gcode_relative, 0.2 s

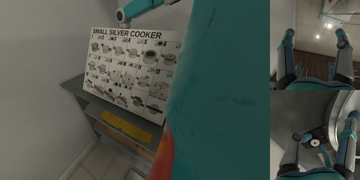R 493 -604 93, 0 -1 -100, -36 93 -1, 28, tips 0 -21 123, 94 0 110, 0 20 123, -96 0 108. L 300 297 168, 0 0 -100, -50 -87 0, 126, tips 0 73 123, 73 0 123, 0 -73 123, -73 0 123. Base. Head -60 38. Camera 119 -75 292, 39 -68 -62, -87 -50 0

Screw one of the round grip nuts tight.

T1 G91 G1 X0.0 Y0.0 Z0.0 A0.0 B0.0 C0.0 S22.3
T1 M100 (thumb) 0.0 5.1 0.0
T1 M100 (middle) 0.0 -3.5 0.1
